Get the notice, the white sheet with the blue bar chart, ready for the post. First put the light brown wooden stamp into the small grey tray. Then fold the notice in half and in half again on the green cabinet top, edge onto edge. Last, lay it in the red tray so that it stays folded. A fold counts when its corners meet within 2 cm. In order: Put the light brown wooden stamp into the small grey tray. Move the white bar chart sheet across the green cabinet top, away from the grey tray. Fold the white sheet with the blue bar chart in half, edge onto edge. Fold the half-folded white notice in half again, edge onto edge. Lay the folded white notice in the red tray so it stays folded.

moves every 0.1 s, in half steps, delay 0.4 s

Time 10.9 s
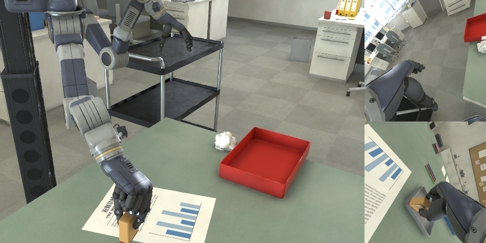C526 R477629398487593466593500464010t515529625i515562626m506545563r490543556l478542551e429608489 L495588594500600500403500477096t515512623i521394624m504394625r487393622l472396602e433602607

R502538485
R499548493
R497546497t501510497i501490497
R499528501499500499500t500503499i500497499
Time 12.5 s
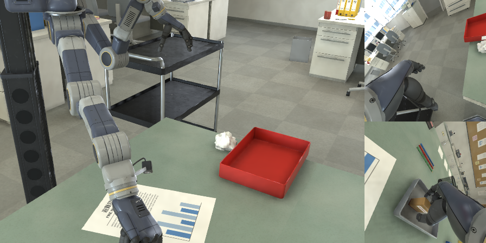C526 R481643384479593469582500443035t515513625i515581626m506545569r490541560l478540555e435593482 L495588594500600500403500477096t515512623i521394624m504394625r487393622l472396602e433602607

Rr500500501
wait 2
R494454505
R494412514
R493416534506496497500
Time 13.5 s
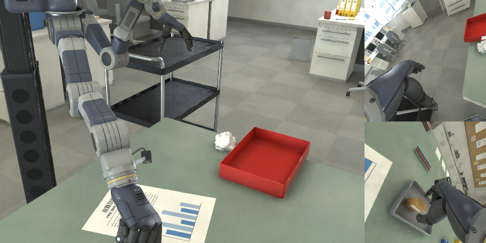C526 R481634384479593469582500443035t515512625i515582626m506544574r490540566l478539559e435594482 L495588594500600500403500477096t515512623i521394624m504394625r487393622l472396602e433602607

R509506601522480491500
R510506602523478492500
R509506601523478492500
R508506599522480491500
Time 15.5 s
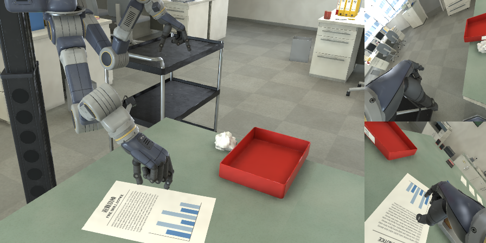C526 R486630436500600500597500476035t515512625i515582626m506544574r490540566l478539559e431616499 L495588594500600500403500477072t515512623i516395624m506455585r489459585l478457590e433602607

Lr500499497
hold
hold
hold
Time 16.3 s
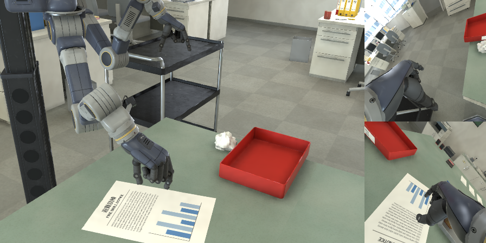C526 R486630436500600500597500476035t515512625i515582626m506544574r490540566l478539559e431616499 L495588594500600500403500477072t515512623i515395624m506457574r490460567l479461559e433602607

hold
hold
hold
hold
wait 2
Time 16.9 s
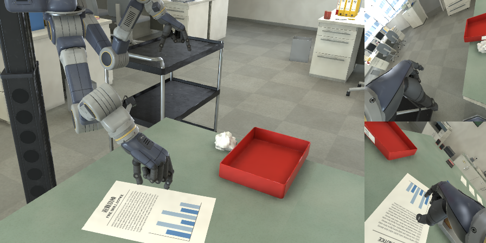C526 R486630436500600500597500476035t515512625i515582626m506544574r490540566l478539559e431616499 L495588594500600500403500477072t515512623i515395624m506457574r490460567l479461559e433602607

hold
hold
hold
hold
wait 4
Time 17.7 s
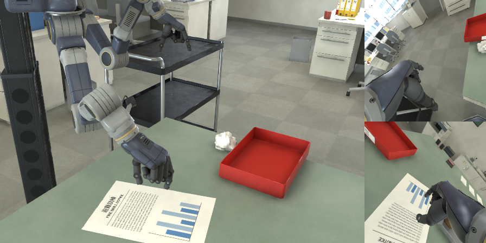C526 R486630436500600500597500476035t515512625i515582626m506544574r490540566l478539559e431616499 L495588594500600500403500477072t515512623i515395624m506457574r490460567l479461559e433602607

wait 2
R497538503
R496576501
R497580503
R498568504
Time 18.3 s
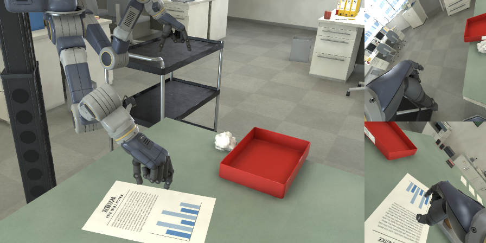C526 R486630436500600500597500476035t515512625i515582626m506544574r490540566l478539559e431616499 L495588594500600500403500477072t515512623i515395624m506457574r490460567l479461559e433602607

R500554503
R499540501
R499520501
hold
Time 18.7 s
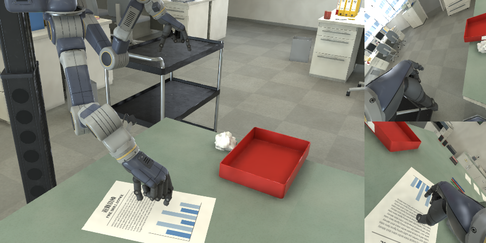C526 R486645436500600500597500476035t515512625i515582626m506544574r490540566l478539559e430620503 L495588594500600500403500477072t515512623i515395624m506457574r490460567l479461559e433602607

hold
Rt500499500
hold
Rt500503500i500497500
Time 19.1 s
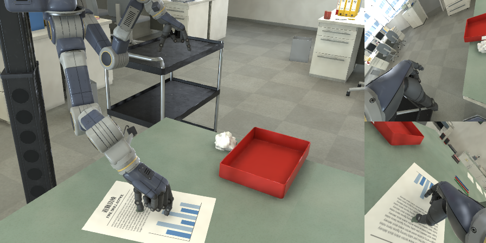C526 R486651436500600500597499476035t515512624i515582626m506544574r490540566l478539559e429622505 L495587595500600500403500477072t515512623i515395624m506457574r490460567l479461559e433602607

R497508503t500505500i500495500
Rt500508500i500492500
Rt500502500i500498500
Rt500507499i500494499m500500499r500501499
Rt500512498i501489498m500500497r500500497l501500497
Rt500513498i501488498
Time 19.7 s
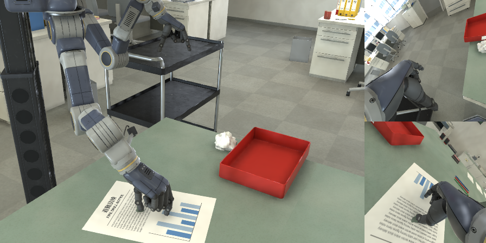C526 R487651436501600500597499476034t515512624i515580626m506544574r490540566l478539559e429622505 L495588595500600500403500477072t515512623i515395624m506457574r490460567l479461559e433602607

Rt501511499i501490499m500500497r500500497
Rt501509499i501493499m500500497r500500497l501500498
Rt501507499i501493499m500500497r500500497l500500498
Rt500507499i500494499m500500497r500500497l500500498
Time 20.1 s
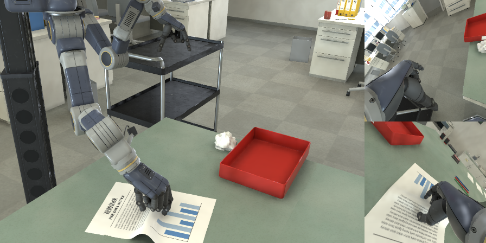C526 R486651436500600500597500476023t515520624i515572625m506544572r490540564l479540558e429622505 L495588595500600500403500477072t515512623i515395624m506457574r490460567l479461559e433602607

Rt500506499i500495499m500500497r500500497l500500498
R497502503t500505500i500496500m500500497l500501498
R497474503t500505500i500496500m500500497r500501498l500501498
R497440503t500505500i500496500l500501498
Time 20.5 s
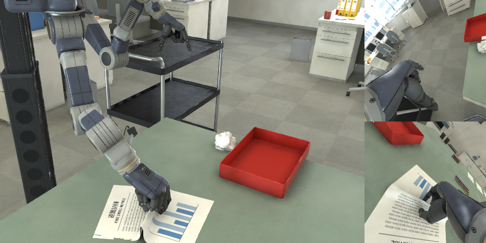C526 R486651436500600500597500476010t516529622i517563623m507544568r490540561l479540555e429622505 L495588594500600500403500477072t515512623i515395624m506457574r490460567l479461559e433602607

R497418500t500505499i500495499m500501498r500501499
R497414503t500504499i500495499r499501499l500501499
R497414508t500504499
R498412513i500497500r499501499
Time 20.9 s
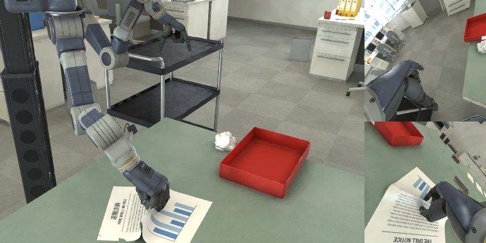C526 R486648436500600500597500476002t516534622i516559623m507544564r490540558l479541552e429621505 L495588594500600500403500477072t515512623i515395624m506457574r490460567l479461559e433602607

R501406524t500503500r500501499
R503406535i500497500r500502499
R502438528t500503500i500496499
R500476511t501504500
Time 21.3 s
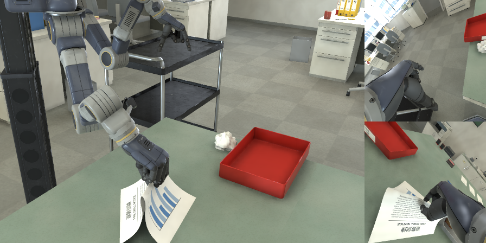C526 R486629437500600500597500476000t516539621i517554623m507545563r490541557l478542551e432617500 L495587594500600500403500477072t515512623i515395624m506457574r490460567l479461559e433602607

Rt501505499i501495498
hold
Rt500505498i501494498
hold
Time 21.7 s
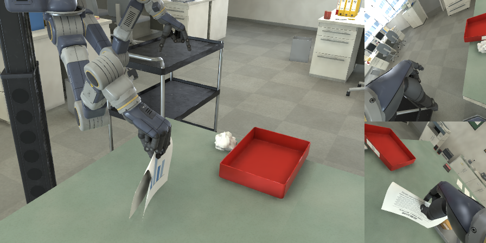C526 R487613442500600500597500476000t516539622i517554623m507545563r490543556l478542551e435612497 L495588595500600500403500477072t515512623i515395624m506457574r490460567l479461559e433602607

hold
hold
hold
hold
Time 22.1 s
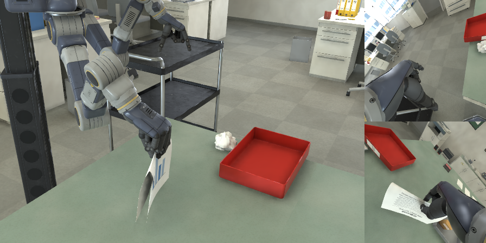C526 R487613442500600500597500476000t516540622i517554624m507545563r490543556l478542551e435612496 L495588594500600500403500477072t515512623i515395624m506457574r490460567l479461559e433602607

hold
hold
hold
hold
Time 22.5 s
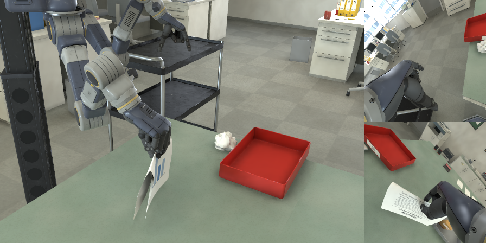C526 R487613442500600500597500476000t516540622i517554624m507545563r490543556l478542551e435612496 L495588594500600500403500477072t515512623i515395624m506457574r490460567l479461559e433602607

hold
hold
hold
hold
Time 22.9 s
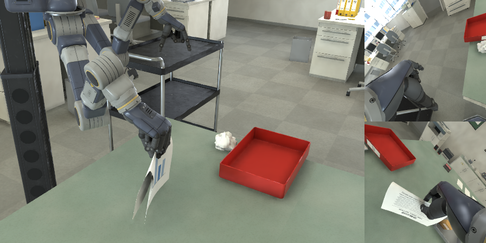C526 R487613442500600500597500476000t516540622i517554624m507545563r490543556l478542551e435612496 L495588594500600500403500477072t515512623i515395624m506457574r490460567l479461559e433602607

hold
hold
hold
hold
hold
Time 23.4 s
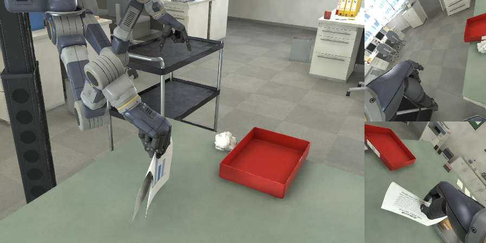C526 R487613442500600500597500476000t516540622i517554624m507545563r490543556l478542551e435612496 L495588594500600500403500477072t515512623i515395624m506457574r490460567l479461559e433602607

hold
hold
hold
hold
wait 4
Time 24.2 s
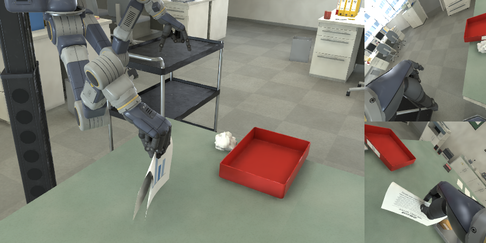C526 R487613442500600500597500476000t516540622i517554624m507545563r490543556l478542551e435612496 L495588594500600500403500477072t515512623i515395624m506457574r490460567l479461559e433602607

hold
hold
hold
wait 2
R505500544500498494500e492522521 L476532495506506486500t500498501i500503501e456544497
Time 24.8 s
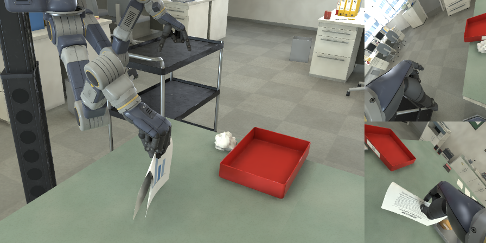C526 R487613442500600500597500476000t516540622i517554624m507545563r490543556l478542551e435612496 L495588594500600500403500477072t515512623i515395624m506457574r490460567l479461559e433602607

R512502590499496490500 L456564491514512474500t500495502i500510503r500500499e419588513
R510500605498494489500 L446574492517514471500t500484504i500521504m500500497r500500497l500500498
R509498606499494487500 L448572494514514471500t500495501i500507501m500499500r500500499l500500501
R510500605499494487500 L449572493514516471500t500497500m500500501r500500501l500500501
R513500602498494489500 L451572491517516471500t500498498i500495498
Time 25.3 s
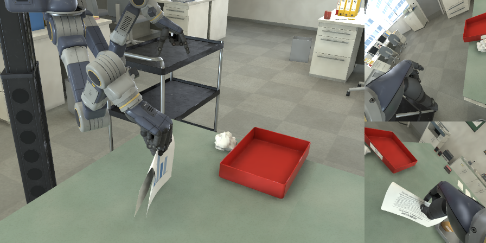C526 R489614449503600500597497477000t516540622i517554624m507545563r490543556l478542551e435614498 L492593593507600503402507480070t515512623i515396624m506457574r490460567l479461559e430606607

R516498600500494489500 L449572490517514471500t500499499i500500499r500500501
R516498600500494489500 L449572490515514472500t500494499i500503499
R516498602499494487500 L451572491515514472500i500504500
R513498605499494487500 L452574493515514469500t500495500i500505500
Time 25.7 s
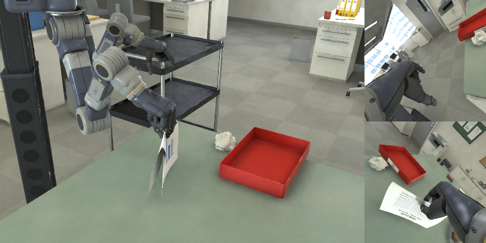C526 R492614472512599498597488482000t516540622i517554624m507545563r490543556l478542551e432624512 L482609592530594513405531494057t515503625i515406626m506456574r490460566l479461560e410626619

R513500605500494489500 L451574491515514469500t500494500i500506500
R515502604500494489500 L451574491515514472500t500494500i500505500
R515504601499494487500 L452576493515514472500t500495500i500505500
R513504602498494489500 L456572494514514474500t500495500i500505500
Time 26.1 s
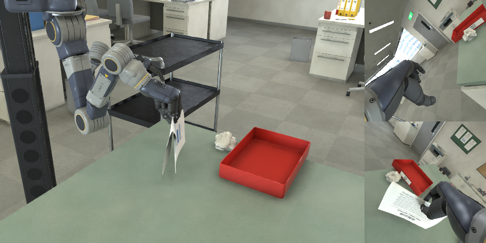C526 R497614495521598498597478486000t516540622i517554624m507545563r490543556l478542551e428631524 L473624590552583519415551509049t515497624i515409625m506457575r490460566l479461560e391635639

R512504604498494489500 L473542498509510483500t500495500i500505500
R512504604499494487500 L492512500t500490500i500509500m500500498r500500499l500500499
R513504602499494487500 Lt500498500i500501500m500500499r499500500
R511504599499494487500 Lt500493499i500508499m500500499r500500499
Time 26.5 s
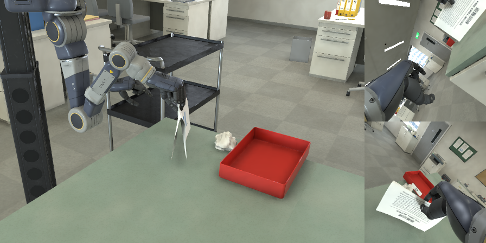C526 R501615517530595498595470490000t516540622i517554624m507545563r490543556l478542551e420634535 L463641588571567521430567524040t515491624i515416625m506457575r490460566l479461560e379635656

R497514579499496490500 Lt500503500i500497500m500500501r500500501l501500500
R481526553500496494500
R465538524502498496500
R453548505
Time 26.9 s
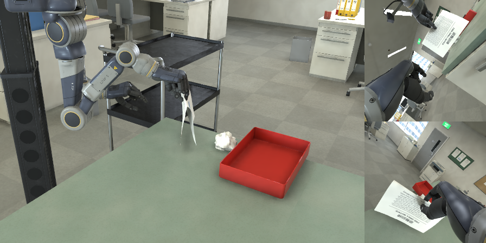C526 R505615540539592498592461495000t516540622i517554624m507545563r490543556l478542551e410636542 L461644588575563520434570528030t515484624i515422625m506457574r490460566l478461559e377634659

R448552500e391470539
R448552500e395460540
R449552501e401452526
R449554501e408448501
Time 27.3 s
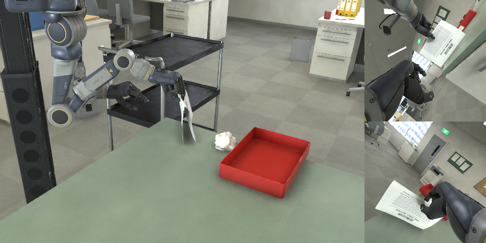C526 R500622550542591499591458497000t516540622i517554624m507545563r490543556l478542551e396635546 L461644588575563520434569528033t515486624i515420625m506457574r490460567l479461559e377634659

R449554501e419450480
R449550501e429450479 L497500500
R450548500e438448484
R455544501
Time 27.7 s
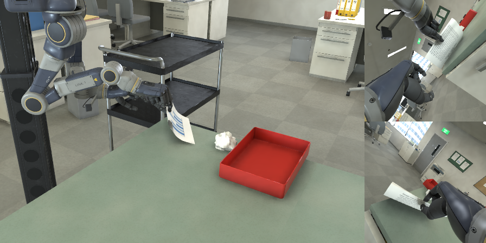C526 R489634550543590499590457497000t516540622i517554624m507545563r490543556l478542551e373626553 L461644588575563520434569528033t515487624i515420625m506457574r490460567l479461559e377634659

R472526502
hold
R499500499
R500500500
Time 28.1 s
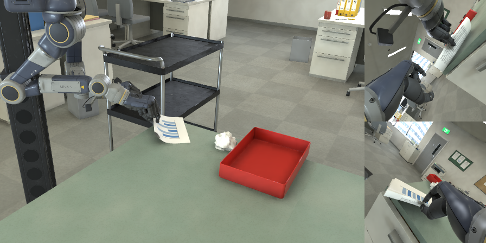C526 R478645551543590499590457497000t516540622i517554624m507545563r490543556l478542551e356615549 L461644588575563520434570528033t515487624i515420625m506457574r490460567l479461559e377634659

hold
hold
R500500500
R501502499
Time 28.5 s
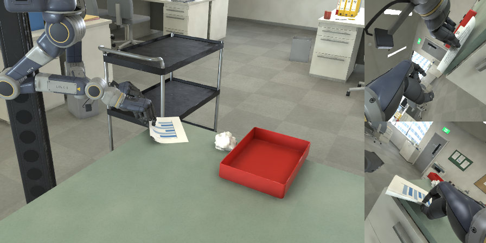C526 R476648551543590499590457497000t515540622i517554624m507545563r490543556l478542551e352611550 L461644588575563520434569528033t515487624i515420625m506457574r490460567l479461559e377634659

hold
hold
hold
Rt501504499i501495499m500500501r500500501
Rt500499500i500501500m500498503r500499502l501499503
